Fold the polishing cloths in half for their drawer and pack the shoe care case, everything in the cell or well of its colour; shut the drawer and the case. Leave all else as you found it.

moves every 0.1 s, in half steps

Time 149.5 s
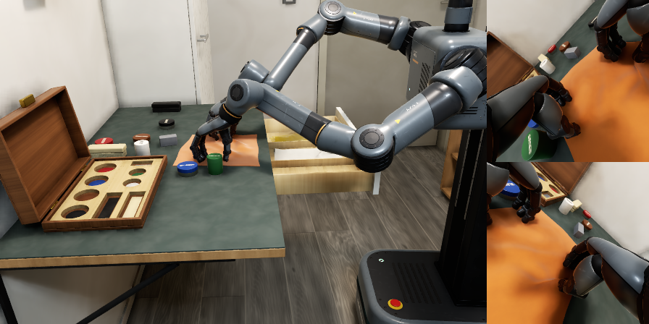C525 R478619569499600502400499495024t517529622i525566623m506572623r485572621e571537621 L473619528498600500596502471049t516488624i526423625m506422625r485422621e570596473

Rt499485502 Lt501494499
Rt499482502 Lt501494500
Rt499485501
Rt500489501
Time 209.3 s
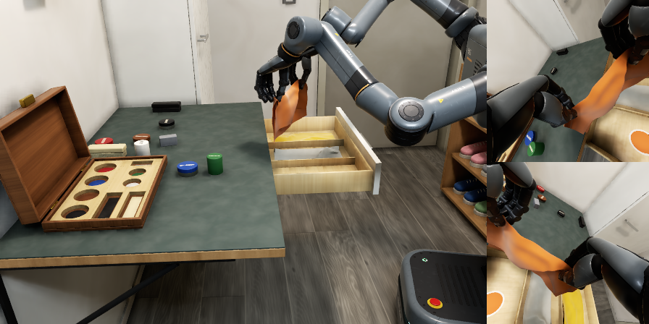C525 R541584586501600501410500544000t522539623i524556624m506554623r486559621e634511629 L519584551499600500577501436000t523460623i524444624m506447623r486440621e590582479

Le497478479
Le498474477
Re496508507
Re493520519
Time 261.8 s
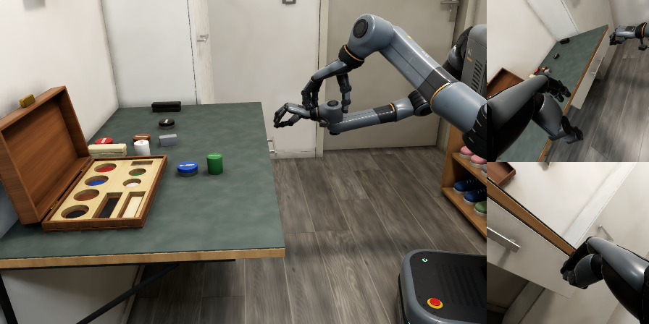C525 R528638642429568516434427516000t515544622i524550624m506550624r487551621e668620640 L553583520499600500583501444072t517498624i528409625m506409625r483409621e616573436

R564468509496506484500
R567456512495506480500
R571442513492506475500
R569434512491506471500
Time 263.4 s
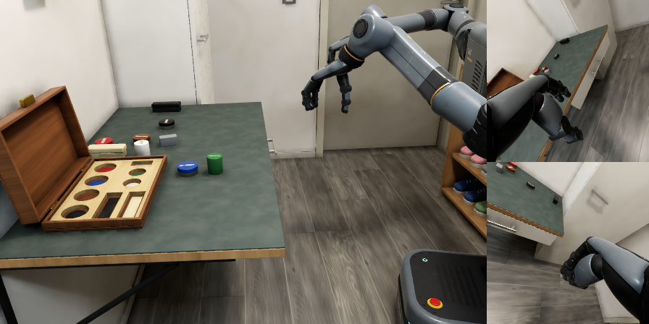C525 R587587652497600502409496540000t515544622i524550624m506550624r487551621e698548671 L553583520499600500583501444072t517498624i528409625m506409625r483409621e616573436

R517484507498502491500
R510492503
hold
hold
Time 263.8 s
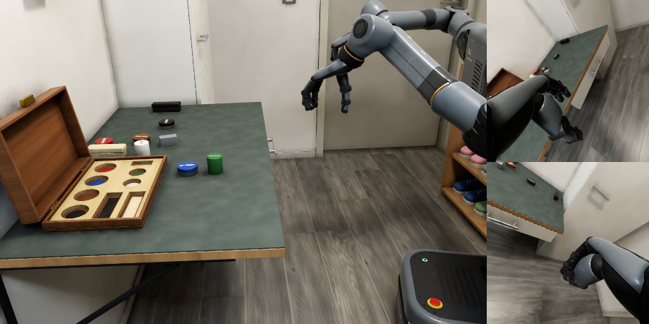C525 R589585653500600501409500541000t515544622i524550624m506550624r487551621e699550671 L553583521499600500583501444072t517498624i528409625m506409625r483409621e616573436

hold
B502500504
B509500514
B518500528
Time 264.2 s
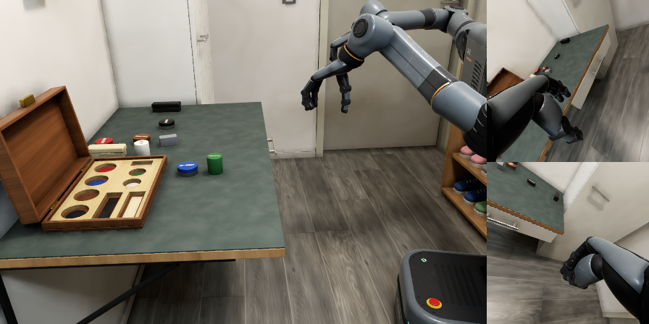C525 R587585652500600501408500540000t515544622i524550624m506550624r487551621e696549672 L552582519499600500583501445072t517498624i528409625m506409625r483409621e615573436

R492502500 L494504498 B527501544
L495504497 B534502558
R495500497 B540503567
R499500496 B545504573
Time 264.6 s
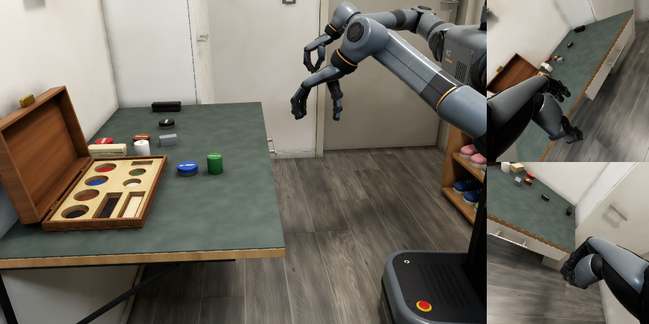C525 R557585638500600501404500526000t515544622i524550624m506550624r487551621e662548673 L542583502499600500590501457072t517498624i528409625m506409625r483409621e618573428

L501500498 B548504577
L499502498500498500500 B549505577
B550505576
R501498498 B548505572
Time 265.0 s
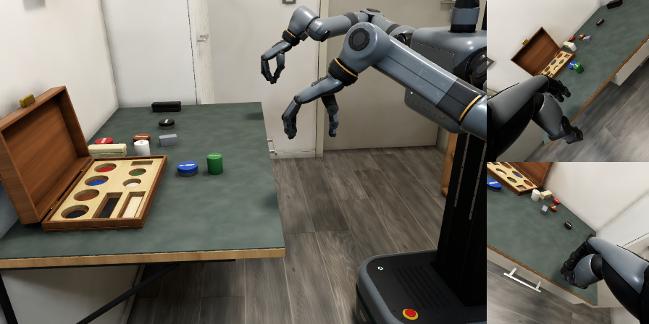C525 R517585607500600501400500503000t515544622i524550624m506550624r487551621e611548666 L534583471499600500598501480072t517498624i528409625m506409625r483409621e625573417

B544504565
B538503555
L501498502 B531503544
R505498503 B524502534
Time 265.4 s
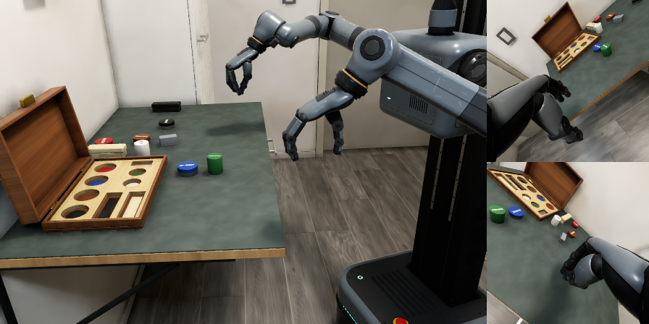C525 R493585579500600501401500487000t515544622i524550624m506550624r487551621e573548652 L532583448499600500600501497072t517498624i528409625m506409625r483409621e632573409

R503498503 B516502520
R503498503 B508502506
R503498505 L501496504500502500500 B507502498
B516501493
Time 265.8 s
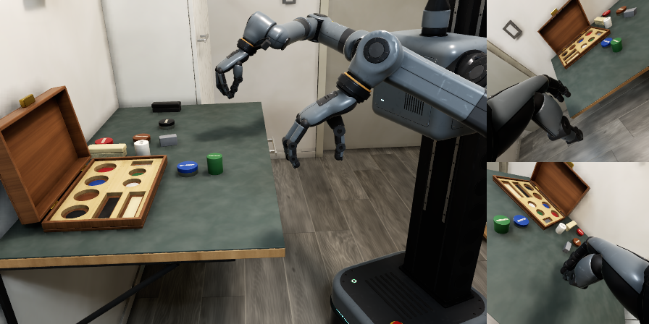C525 R486585570500600501402500481000t515544622i524550624m506550624r487551621e565549648 L532583441499600500600501502072t517498624i528409625m506409625r483409621e631573407

B530501488
L491508495 B542501481
B551500476
R498502501 B557499471
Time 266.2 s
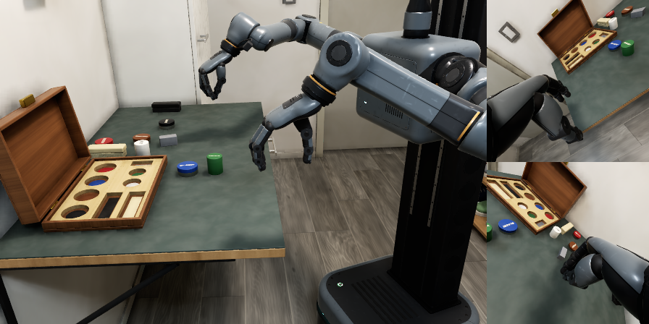C525 R470585568500600501401500485000t515544622i524550624m506550624r487551621e552549644 L512583438499600500600501498072t517498624i528409625m506409625r483409621e611573402

B561499469
L499498502 B561498470
R498502499 B558498472
B552498475
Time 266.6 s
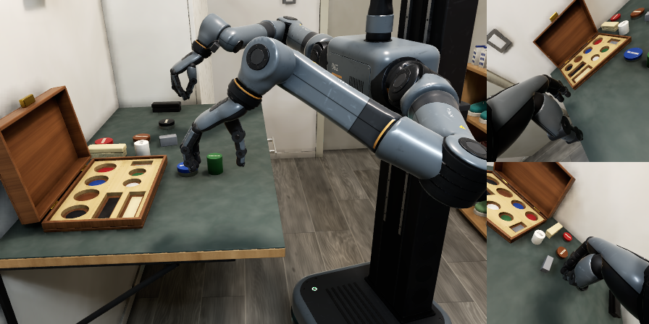C525 R448585572500600501400500492000t515544622i524550624m506550624r487551621e535550641 L479583439500600500600500490072t517498624i528409625m506409625r483409621e575573395

B543499481
B532499485
R504496499 B519499490
hold
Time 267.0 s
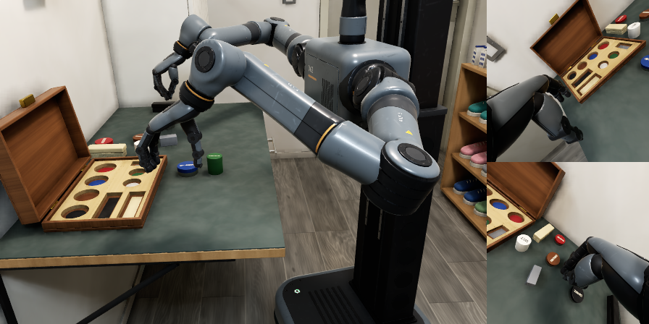C525 R435585575500600501400500497000t515544622i524550624m506550624r487551621e526549640 L461583440500600500599500486072t517498624i528409625m506409625r483409621e555573392

hold
hold
hold
hold
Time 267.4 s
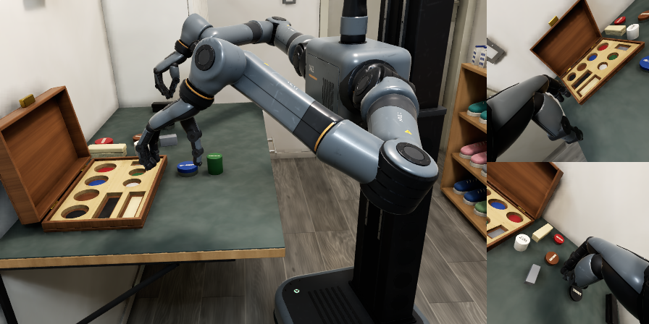C525 R436585576500600501400500497000t515544622i524550624m506550624r487551621e526549640 L461583441499600500599501486072t517498624i528409625m506409625r483409621e555573392

hold
hold
R502498501
hold
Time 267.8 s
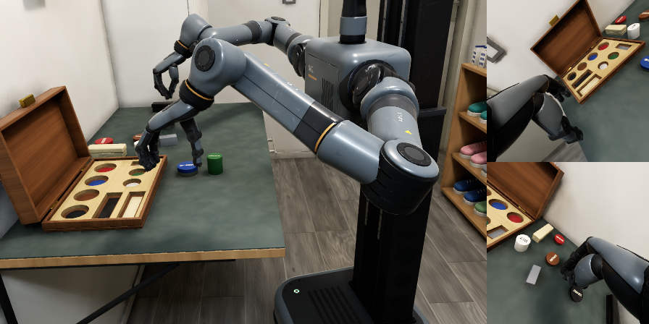C525 R436585575500600501400500497000t515544622i524550624m506550624r487551621e526549640 L461583441499600500599501486072t517498624i528409625m506409625r483409621e555573392

hold
R499504498500490500500t505521490i499487494m500494497r500501500 B500500500
R499506496500480500500t503507497i500499498m500504500r499508501
R497510495500472500500t502485501i502516501m500516501r499516501
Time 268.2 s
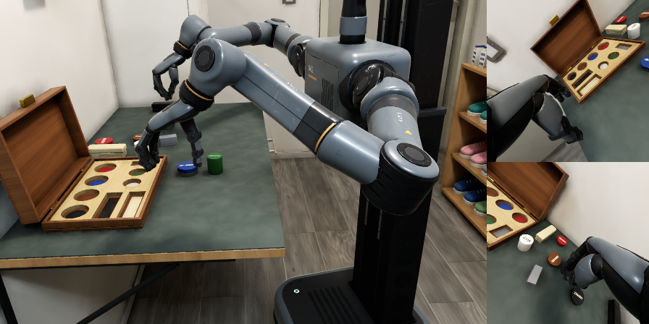C525 R436586574500600501401500489000t515544622i524551624m506551624r487553621e526551640 L461583440499600500599501486072t517498624i528409625m506409625r483409621e555573392

R498512493500466500500t500473502i502521501m500524501r498524500
R498514491500464500500t500474502i502521501
R497514489500464500500t500482501i501515500m500513500r499511499
R496512491500464500500t501493500
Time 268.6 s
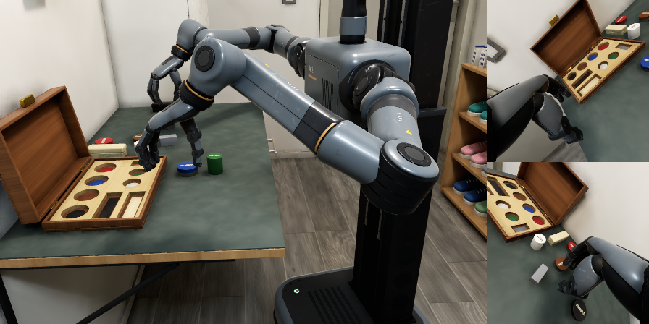C525 R435589573500600501407500463038t516519624i526574625m506574625r485576621e526556640 L461583440499600500599501486072t517498624i528409625m506409625r483409621e555573392

R498512491500464500500
R498514491500466500500m500501500
R496512491500466500500
R498514493498464499500
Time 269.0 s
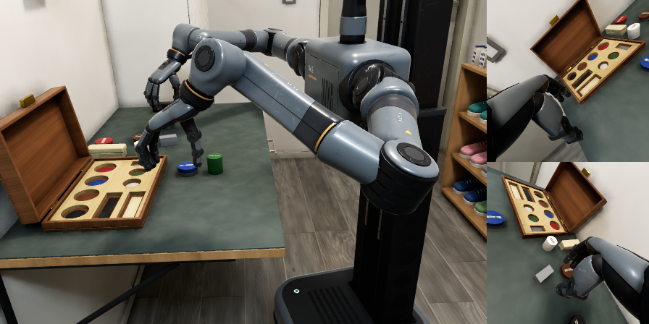C525 R434592571499600501421500439044t517517624i526577625m506577625r485577621e524559640 L461583440499600500599501486072t517498624i528409625m506409625r483409621e555573392

R498516493498464499500
R498516493500464500500
R498514493500464500500
R498514491500464500500
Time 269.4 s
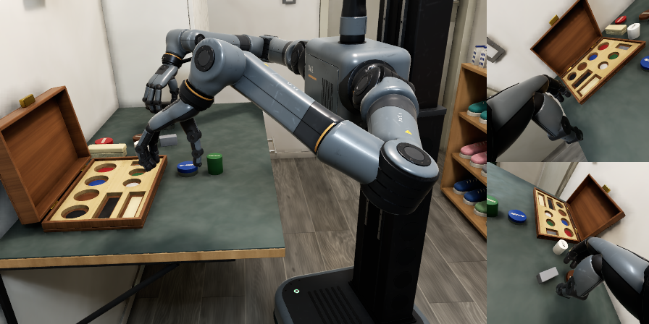C525 R434595569499600501441500419044t517517624i526577625m506577625r485577621e519565638 L461583440499600500599501486072t517498624i528409625m506409625r483409621e555573392

R498512491500464500500
R498512491500464500500
R496512491500466500500
R496512491500464500500
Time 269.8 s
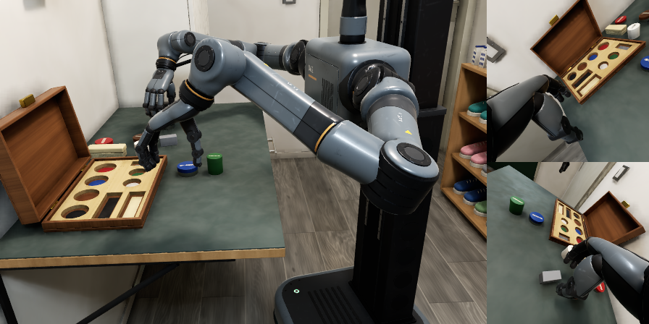C525 R433598567499600500465500406044t517517624i526577625m506577625r485577621e513570635 L461583440499600500599501486072t517498624i528409625m506409625r483409621e555573392

R498512491500464500500
R498512491500466500500
R496514493500466500500
R496514493500464500500
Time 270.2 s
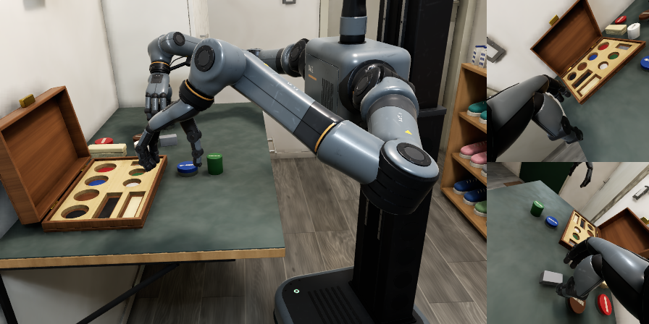C525 R433601565499600500492500400044t517517624i526577625m506577625r485577621e507575630 L461583440499600500599501486072t517498624i528409625m506409625r483409621e555573392

R496514491500464500500
R498512491500466500500
R498514493502470501500
R497526495502476501500
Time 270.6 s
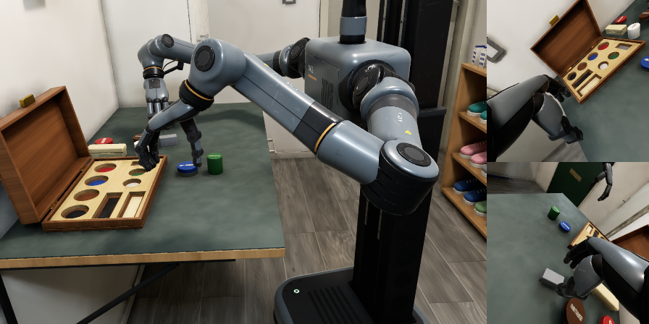C525 R432604563499600499516500401044t517517624i526577625m506577625r485577621e500578625 L461583440499600500599501486072t517498624i528409625m506409625r483409621e555573392

R499540496500482500500e490510489
R501542498500490500500
R501538498
R501530498
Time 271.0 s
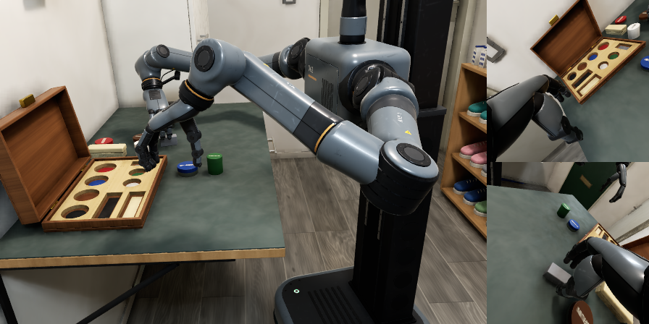C525 R432613562499600500527500404044t517517624i526577625m506577625r485577621e499580623 L461583440499600500599501486072t517498624i528409625m506409625r483409621e555573392

R502518501
R502508501
R500502500
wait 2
Rt500506500i499494500m500494500r501494500
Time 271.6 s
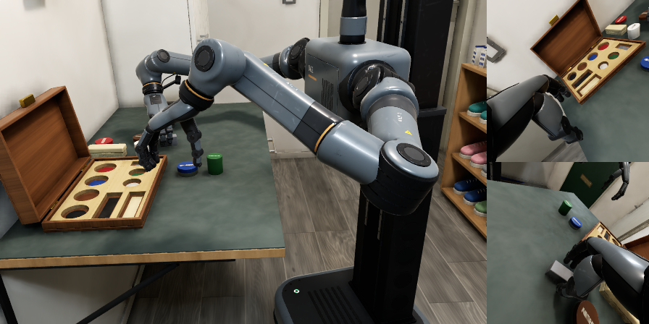C525 R432615562499600500527500404044t517517624i526577625m506577625r485577621e500581623 L461583440499600500599501486072t517498624i528409625m506409625r483409621e555573392

Rt500512500i499488500m500488500r501489500
Rt500506500i499493500m500494500r501494500
Rt500508499i500495499m500498499r501494500
Rt501516495i499492497m500497498r500495500
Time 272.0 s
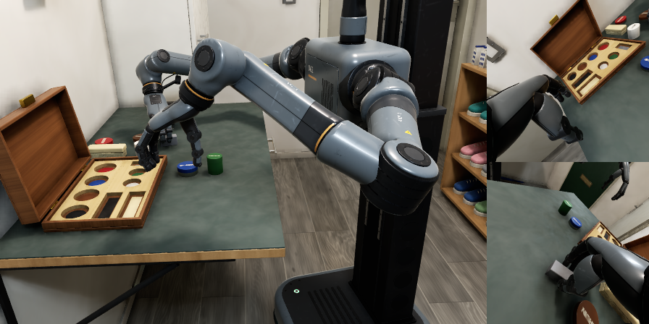C525 R432615562499600500527500404027t517525624i525568625m506569625r486568621e500581623 L461583440499600500599501486072t517498624i528409625m506409625r483409621e555573392

Rt502525492i499487496m500493498
Rt503524492i499487496m500493498
Ri499486496m500492498
R500494500i499485495m500491497r500499500
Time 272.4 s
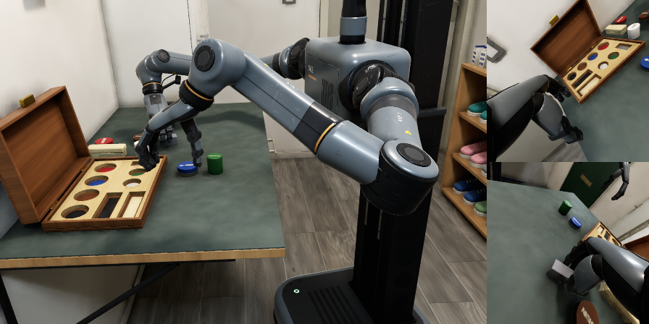C525 R432615562499600500527500404021t516530622i525567624m506568624r486564621e500581623 L461583440499600500599501486072t517498624i528409625m506409625r483409621e555573392

R500486500
R500472500r500499500
R500458500
R497442495i499486496
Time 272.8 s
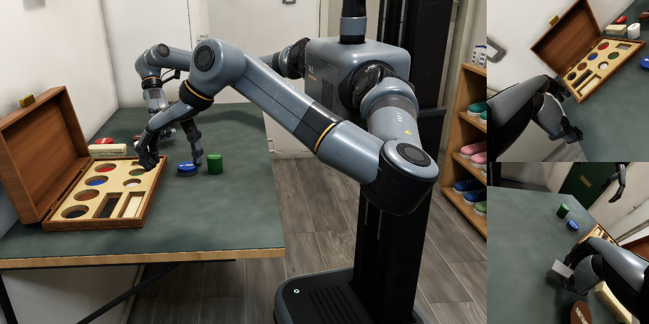C525 R432610562499600500527500404021t516530623i525566624m506568624r486563621e499580623 L461583440499600500599501486072t517498624i528409625m506409625r483409621e555573392

R495432486500502500500t504521493i499487496
R491438464500506500500
R484456434500512500500t504520494
R479478416500514500500t503519494i499487497m500492498
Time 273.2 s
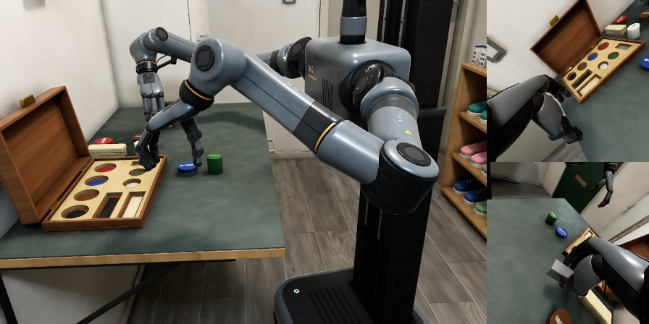C525 R430597554499600500522500402021t517530623i525567624m506568624r486563621e493576619 L461583441499600500599501486072t517498624i528409625m506409625r483409621e555573392

R476492411500516500500m500493498
R476498411500516500500i499488497
R477500409498516501500t503517495
R478504411498516501500t503516495i499489497m500494498e471500455
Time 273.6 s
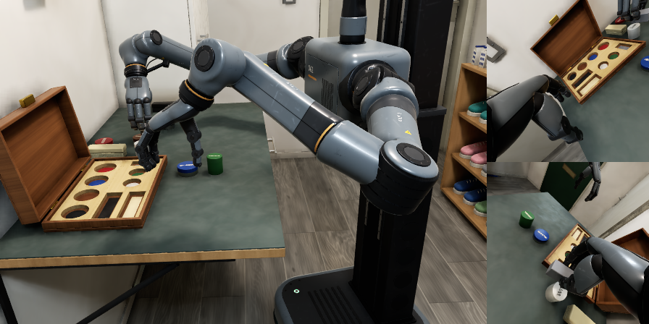C525 R425596534499600500510500401021t517530623i525566625m506567624r486563621e485577608 L461583440499600500599501486072t517498624i528409625m506409625r483409621e555573392

R481510416499514502500t502515496i499490497
R483522431499512502500t502514496
R490538454499508502500i499491497
R494548478m500495498
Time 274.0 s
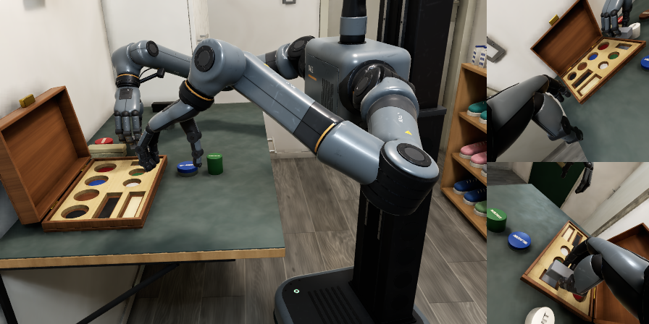C525 R421601519499600501502501400021t517529623i525566624m506567624r486563621e481579600 L461583440499600500599501486072t517498624i528409625m506409625r483409621e555573392

R497546495498502499500
R499534502
R499522502t502516495i499490497m500494498
R500512500
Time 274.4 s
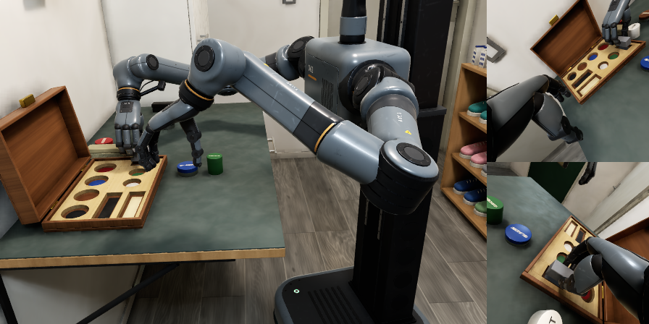C525 R421609518499600500501500400021t517529623i525566624m506567624r486563621e482582600 L461583440499600500599501486072t517498624i528409625m506409625r483409621e555573392

R500504500t503518495i499488497m500493498r500498500
hold
hold
hold
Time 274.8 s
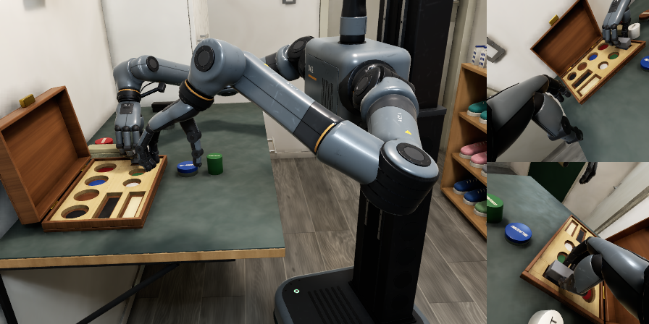C525 R421609518499600500501500400021t517529623i525566624m506567624r486561621e482582600 L461583440499600500599501486072t517498624i528409625m506409625r483409621e555573392

R502504501500504500500t502516495i499489497
R502508501500508500500
R500512500t502515496i499490497m500494498
R500512500500504500500
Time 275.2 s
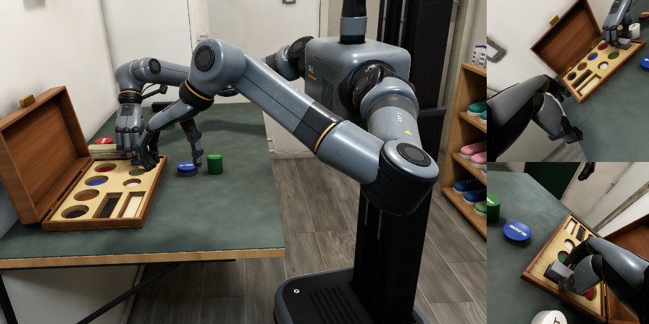C525 R421611518499600500497500400021t517529623i525566624m506567624r486561621e483583600 L461583440499600500599501486072t517498624i528409625m506409625r483409621e555573392

R500510500t502514496i499491497
R500508500i499491498
R500506500
R500506500
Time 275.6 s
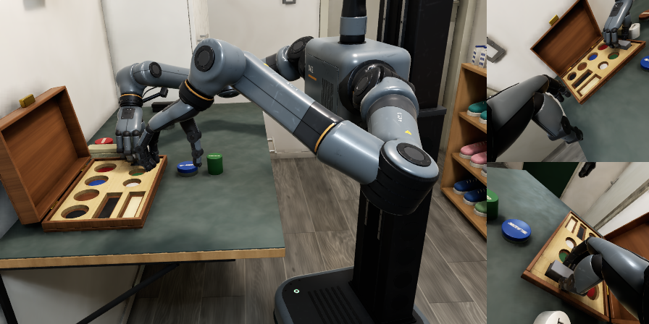C525 R421613518499600500496500400021t517529623i525566625m506567624r486561621e483584601 L461583440499600500599501486072t517498624i528409625m506409625r483409621e555573392

hold
Rt502513496
hold
Rt502513497i499492498
Rt501510498i500494499m500496499
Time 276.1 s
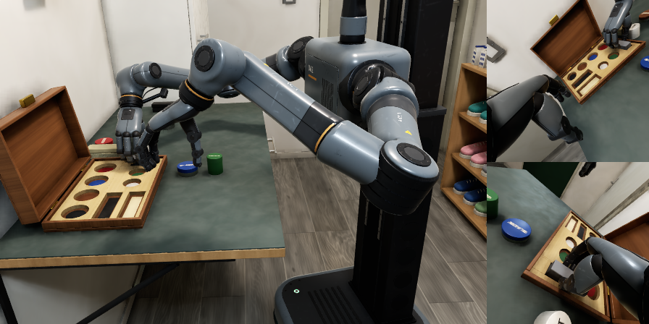C525 R421613518499600500496500400021t517529623i525566625m506567624r486561621e483584601 L461583440499600500599501486072t517498624i528409625m506409625r483409621e555573392

R501500498t500503500i500498500m500499500
R501500496t500499500i500501500m500501500r500501500
Ri500501500m500501500r500502500
R500498500t500499500i500502500m500502500r500503500
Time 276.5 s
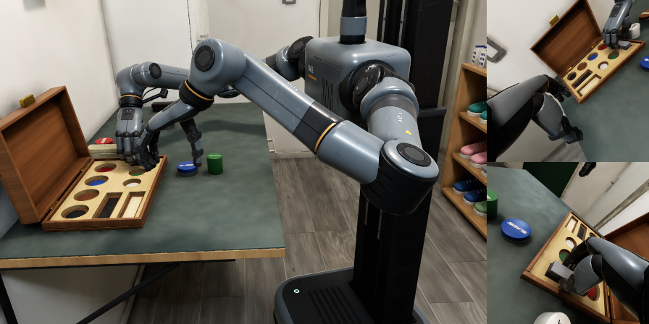C525 R421613518499600500496500400024t516527624i525567625m506568625r486561621e483584600 L461583440499600500599501486072t517498624i528409625m506409625r483409621e555573392

R500490500t501499500i500503500m500503500r500503500
R500480500t501498500i500503500m500503500r500503500
R500472500m500501500
R500466500
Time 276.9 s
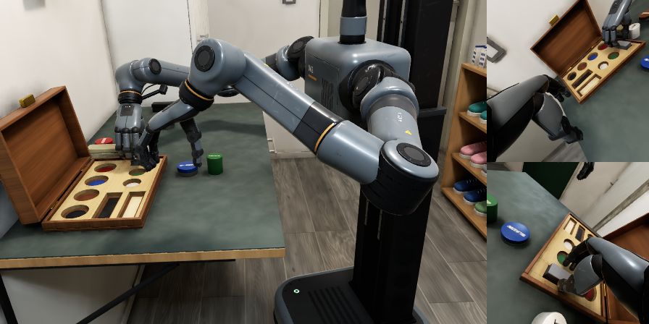C525 R421610518499600500496500400029t517525624i526570625m506571625r486565621e483583600 L461583440499600500599501486072t517498624i528409625m506409625r483409621e555573392

R500462500t500499500i500501500r499506500
R502464501t500499500
R500474500
R500486500
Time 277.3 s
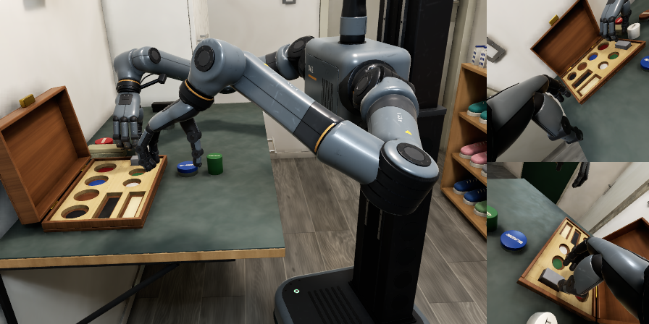C525 R421602518499600500496500400030t517524624i526571625m506570625r485570621e481580600 L461583440499600500599501486072t517498624i528409625m506409625r483409621e555573392

R500494500
hold
hold
hold
R497500505500504500500t500495500i500504500m500505500r500504500
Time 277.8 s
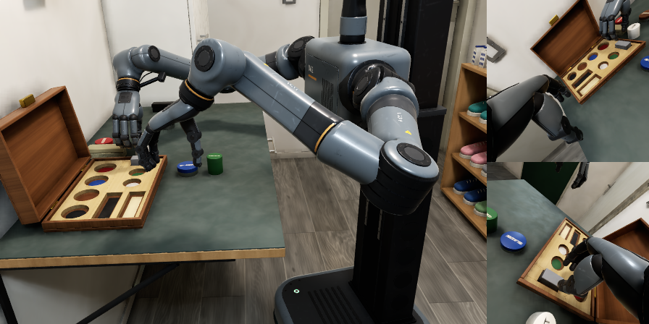C525 R421602518499600500496500400030t517524624i526571625m506570625r485571621e481580600 L461583440499600500599501486072t517498624i528409625m506409625r483409621e555573392

R491500512500512500500t500489500i501510500m500510500r499510500
R482502520500520500500t500484500i501515500m500515500r499515500
R479502525500524500500t500484500i501515500m500516500r499516500
R473502530500530500500m500511500
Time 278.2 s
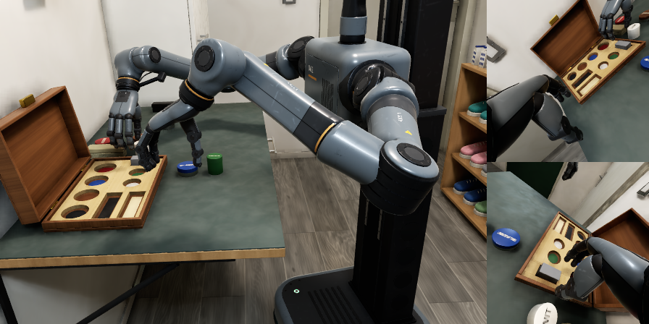C525 R417602522499600500483500402059t517509624i527585625m506584625r484585621e483580602 L461583440499600500599501486072t517498624i528409625m506409625r483409621e555573392

R470500534500534500500e510492523
R467500537499536502500r500501500
R468500535501536502500
R468502535500534500500
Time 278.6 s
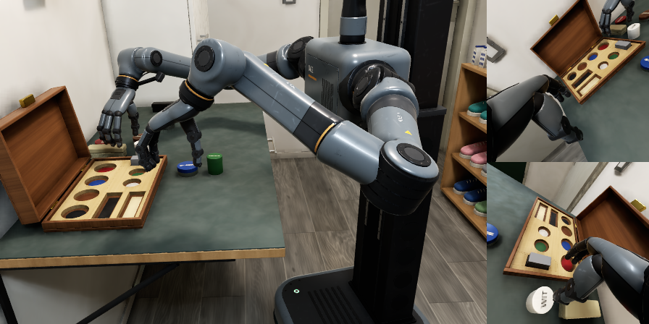C525 R410602530499600501457500410070t517504624i527589625m506590625r484590621e485579607 L461583441499600500599501486072t517498624i528409625m506409625r483409621e555573392

R468502535500534500500
R470500535500534500500
R472500536500536500500
R472500536502536501500
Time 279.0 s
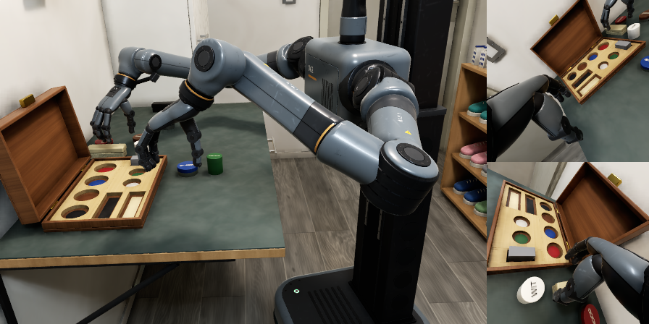C525 R403602537500600500434500425070t517504624i527589625m506590625r484590621e486578609 L461583440499600500599501486072t517498624i528409625m506409625r483409621e555573392

R470500534502534501500
R470500534499534502500
R470502535499536502500
R470502535500536500500
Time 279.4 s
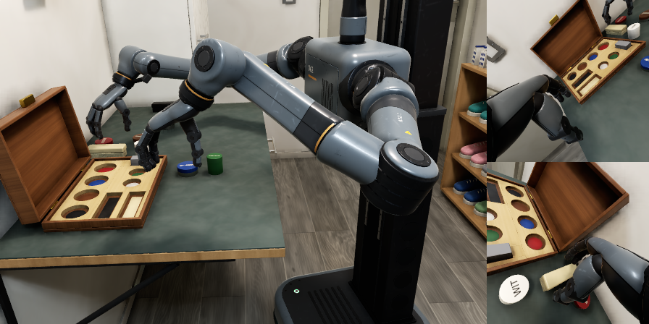C525 R396602545499600501416500445070t517504624i527589625m506590625r484590621e487578610 L461583440499600500599501486072t517498624i528409625m506409625r483409621e555573392

R470500534500534500500
R470500534502534501500
R470500535502534501500
R470500535500534500500
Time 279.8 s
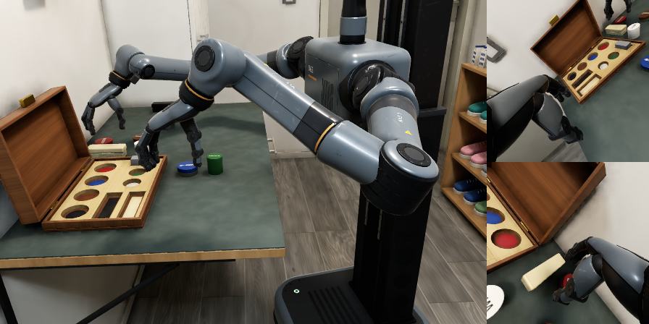C525 R390602553500600501405500469070t517504624i527589625m506590625r484590621e486578609 L461583440499600500599501486072t517498624i528409625m506409625r483409621e555573392

R470502535500534500500
R472508534501534502500
R473518530501530502500
R480536520500520500500
